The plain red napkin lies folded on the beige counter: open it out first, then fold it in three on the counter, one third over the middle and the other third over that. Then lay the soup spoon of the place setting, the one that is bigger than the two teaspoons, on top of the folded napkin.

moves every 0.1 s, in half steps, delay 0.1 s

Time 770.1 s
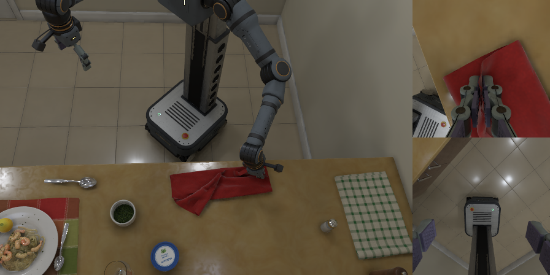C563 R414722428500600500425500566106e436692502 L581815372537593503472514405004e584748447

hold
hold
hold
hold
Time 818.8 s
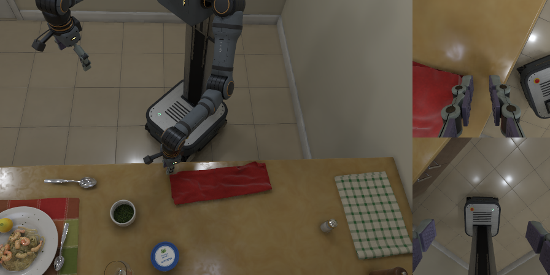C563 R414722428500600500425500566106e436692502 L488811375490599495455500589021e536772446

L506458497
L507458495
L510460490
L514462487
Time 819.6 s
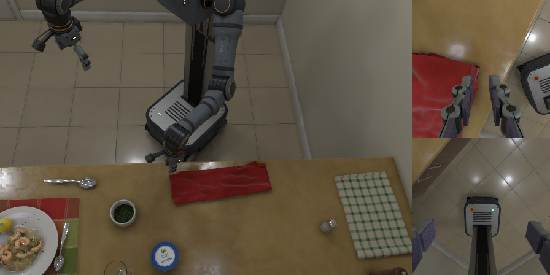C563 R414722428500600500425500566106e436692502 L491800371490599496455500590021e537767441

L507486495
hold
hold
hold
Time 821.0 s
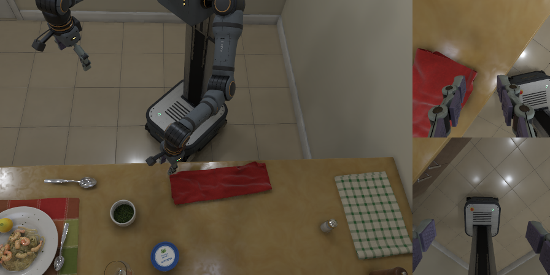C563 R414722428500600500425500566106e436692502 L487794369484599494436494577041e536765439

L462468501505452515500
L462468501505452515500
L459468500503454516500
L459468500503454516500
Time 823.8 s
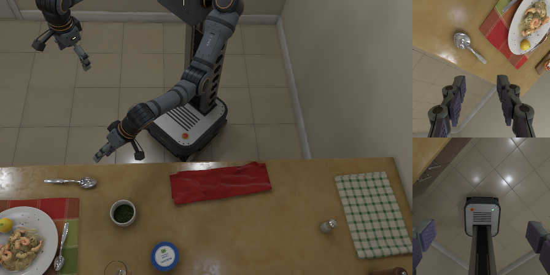C563 R414722428500600500425500566106e436692502 L435767366441578478454445430041e510757440

L443480499529468523500
L442480497529468525500
L442480497529468525500
L440480497529468525500
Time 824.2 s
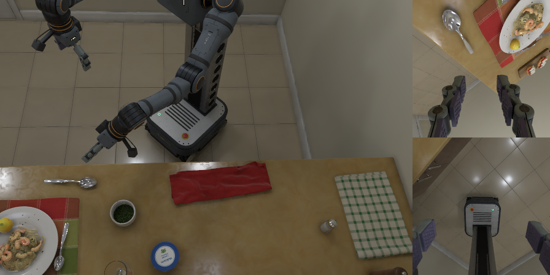C563 R414722428500600500425500566106e436692502 L426764365436574478474453416041e506753440

L440480497529468525500
L442480497529468523500
L442480497529468523500
L442482497529468523500
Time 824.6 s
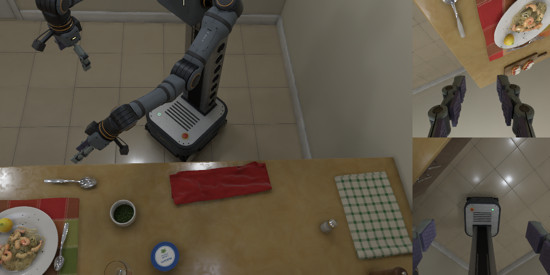C563 R414722428500600500425500566106e436692502 L417762364431569478494465407041e501749440

L442482497527468525500
L442484497529466525500
L444484497527468525500
L446484496527470521500
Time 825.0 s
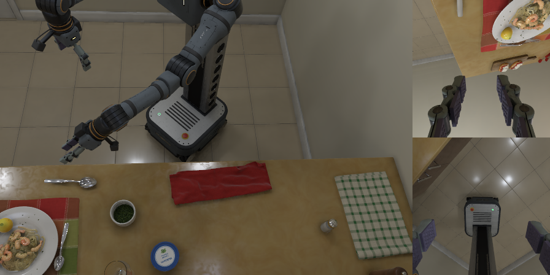C563 R414722428500600500425500566106e436692502 L408759363426563477514480403041e497744440

L453486499522474520500
L463488499519478515500
L472490503514484511500
L484494503508490509500
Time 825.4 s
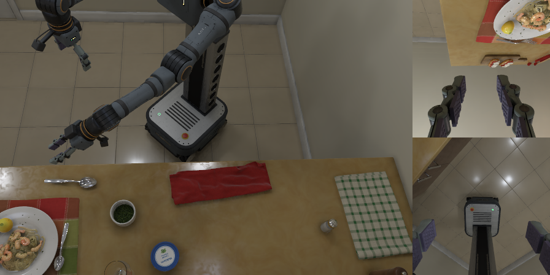C563 R413722428500600500425500566106e436692502 L400758362423559474529496404041e494738441

L493494505503494506500
hold
hold
hold
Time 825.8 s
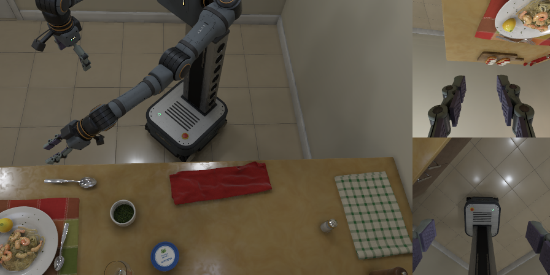C563 R414722428500600500425500566106e436692502 L398757361422557473533500406041e493736441

hold
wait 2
L504498509
hold
hold
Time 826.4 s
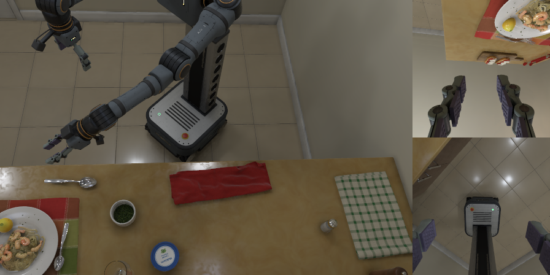C563 R414722428500600500425500566106e436692502 L398757362422557472534500406041e493736441

L503496507
hold
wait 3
R502506510e498508500 L503502506e498494498
R502516510e498518500 L503512506e498504498
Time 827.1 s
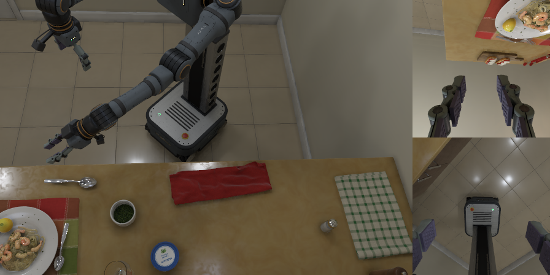C563 R414722428500600500425500566106e436692502 L398757362422557472534500406041e493737441

R502530510e498532500 L503528506e498518498
R502546510e498544500 L503542506e498532498
R502560510e498554500 L501556506e498542498
R502570510e500560500 L501566506e498552498
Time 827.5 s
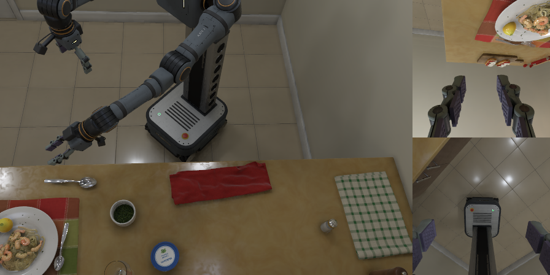C563 R414726428500600500425500566106e436696502 L398762362422557473534500406041e493740441

R502570510e498564500 L501568506500500500500e498554498
R502570512e498568500 L502566508e498556498
R502568512e498568498 L503566507e498556498
R502568512e498570498 L503562507e498556498
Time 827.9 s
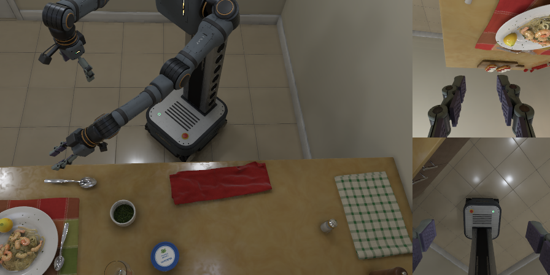C563 R413737428500600501425500566106e436704502 L398772362423557473534500406041e493750441

R502566510e498570498 L503562506e498556498
R502568510e498570498 L503564506e498556498
R502566510e498572498 L503564506e498556498
R502566510e498572498 L503562506e498556498
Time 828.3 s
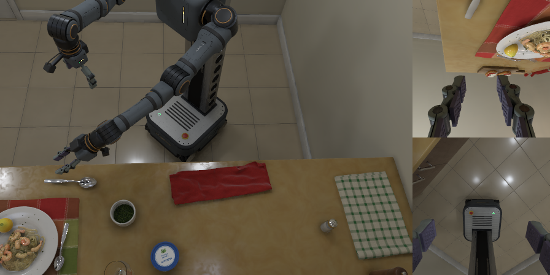C563 R413747428500600501425500566106e436714502 L398782362423557473534500406041e493760441

R502566510e498572498 L503562506e498556498
R502566512e498572498 L501562506e498556498
R502566512e498570498 L501562506e498556498
R502568510e498570498 L501564506e498556498
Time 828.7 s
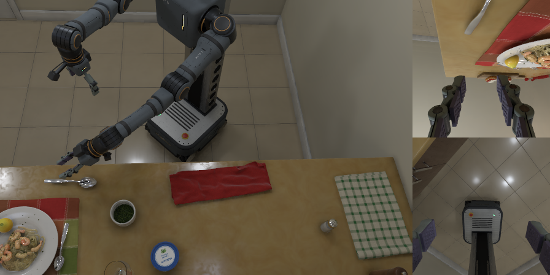C563 R413757428500600501425500566106e436724502 L398792362423557473534500406041e493770441

R502566510e498572498 L501562506e498556498
R504562509e498572498 L503558506e498556498
R504552509e496570499 L503550506e498552498
R504540509e498556498 L503536506e498538498
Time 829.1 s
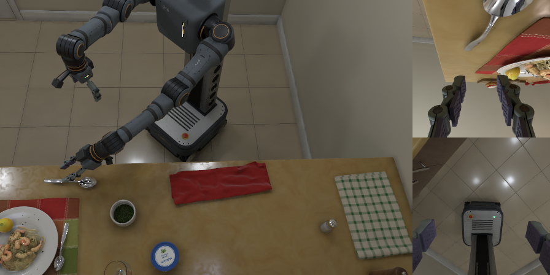C563 R413767428500600501425500566106e436734502 L398802362423557473534500406041e493780441

R502524510 L503520506
hold
hold
hold
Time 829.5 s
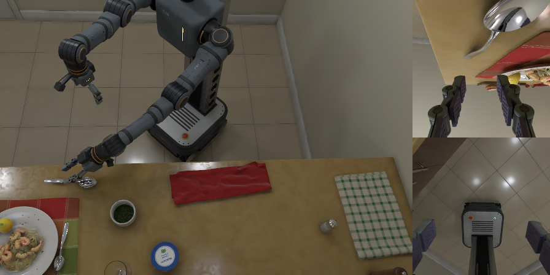C563 R414771428500600500425500566106e436741502 L398806362422557473534500406041e493785441

hold
L501504504
L500508502
L500514502
L502520500
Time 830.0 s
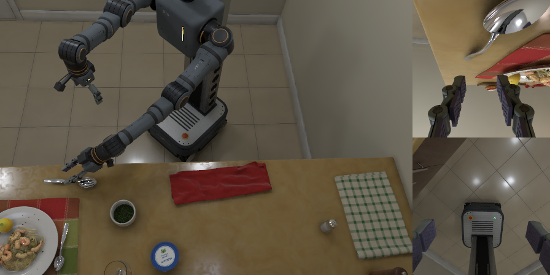C563 R414771428500600500425500566106e436741502 L398807362422557473534500406041e493785441

L502526500
L504532497
L502534500
L502536502
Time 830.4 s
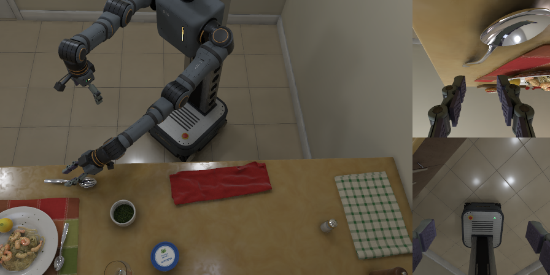C563 R414771428500600500425500566106e436741502 L398811361422557473533500406041e493784441

L503532506
L503528506
L503524507
L503518507
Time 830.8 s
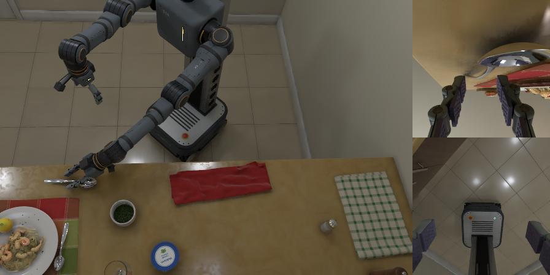C563 R414771428500600500425500566106e436741502 L398816360423557473533500406041e493783440

L503510507
hold
hold
hold
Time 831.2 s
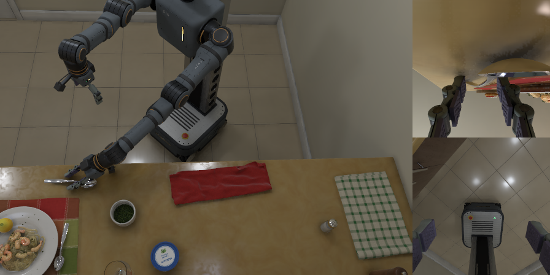C563 R414771428500600500425500566106e436741502 L398818360422557473533500406041e493783440

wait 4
L506496509
hold
hold
hold
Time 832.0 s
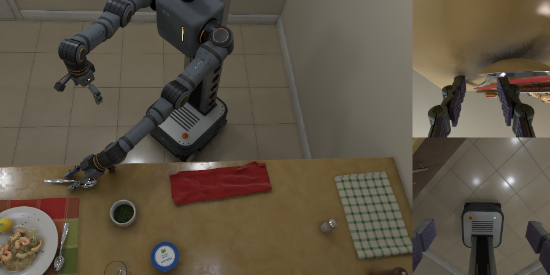C563 R414771428500600500425500566106e436741502 L398818360423557473534500406041e493783441

hold
hold
L503496507500500500474
L503494507
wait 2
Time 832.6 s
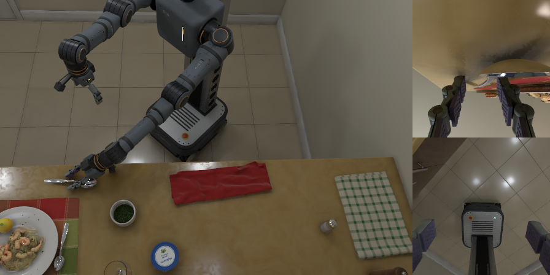C563 R414771428500600500425500566106e436741502 L398818360423557473534500406041e493784441

hold
hold
hold
hold
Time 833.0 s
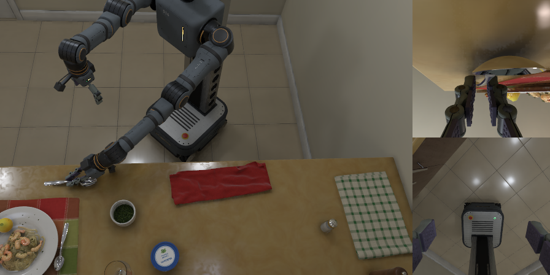C563 R414771428500600500425500566106e436741502 L398818360423557473534500406015e493784441

hold
L503496507500500500486
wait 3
L503498506
hold
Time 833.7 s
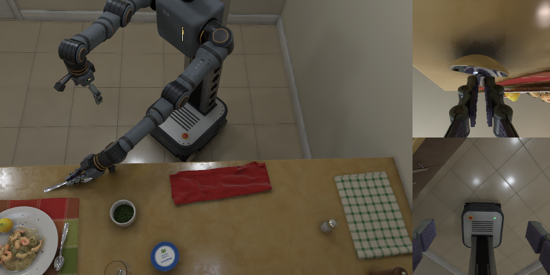C563 R414771428500600500425500566106e436741502 L398818361422557473533501406007e493784441

hold
hold
hold
L505486507
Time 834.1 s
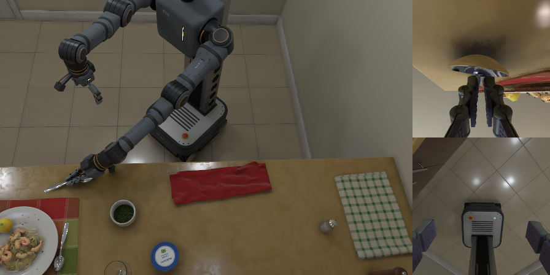C563 R414771428500600500425500566106e436741502 L398818360422557473533501406007e493783440

L506476509
L508464511
L509460513
L508470511
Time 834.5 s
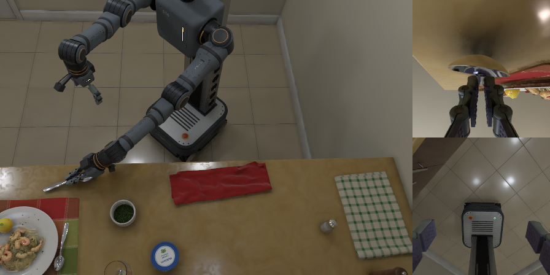C563 R414771428500600500425500566106e436741502 L398815361423557473534501406007e493785441

L506480509
hold
hold
hold
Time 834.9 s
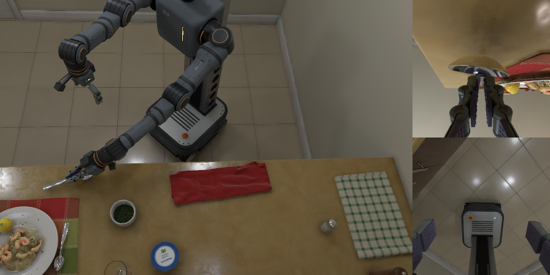C563 R414771428500600500425500566106e436741502 L399812361423557473534501406007e494787441

hold
hold
hold
L501496504
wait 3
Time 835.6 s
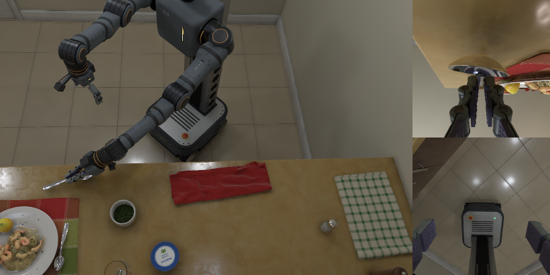C563 R414771428500600500425500566106e436741502 L399812361423557473533501406007e493786441

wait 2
R502494508 L501490506
R502484508e498490498 L501480506e498480498
R502470508e498474498 L501466506e498464498
R502454510e498456498 L503450507e498448500
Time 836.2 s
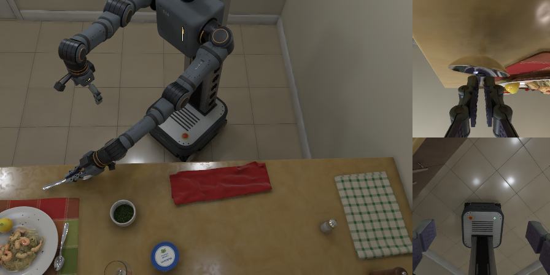C563 R414770428500600500425500566106e436740502 L399812361423557473534501406007e493786441

R502440510e498446500 L503438507e498436498
R502428510e498438500 L503426507e498428498
R502422508e498434500 L503422506e498424498
R502424508e498434502 L503420506e498422498
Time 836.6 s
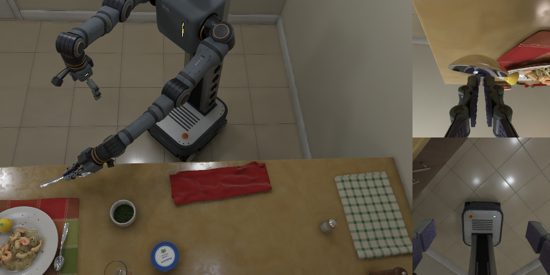C563 R414762428500600500425500566106e436733502 L399804361423557473534501406007e493779441

R502428508e498434500 L503426506e498424498
R502434508e498436500 L503430506e498426498
R502432508e498436500 L503430506e498426498
R502434508e498436500 L503430506e498426498
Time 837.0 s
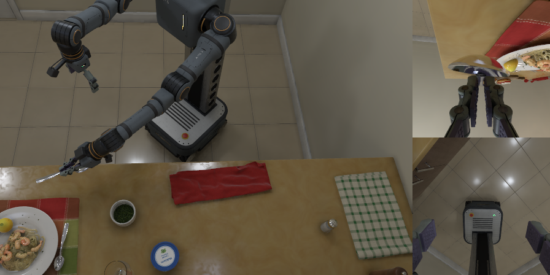C563 R414751428500600500425500566106e436723502 L399793361423557473534501406007e493768441

R502434508e498436500 L501432506e498426498
R502434508e498436500 L501430506e498424498
R502434508e498436500 L501430506e498424498
R502434508e498436500 L501430506e498424498
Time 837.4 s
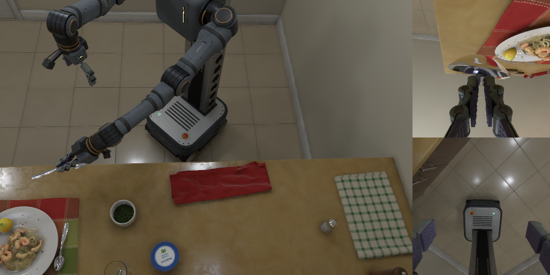C563 R414741428500600500425500566106e436713502 L399783361423557473534501406007e493758441

R502434508e498436500 L503430506e498426498
R502434508e498438500 L503430507e498426498
R502434508e498438500 L503432507e498426498
R502440508e498440498 L503438507e498426498
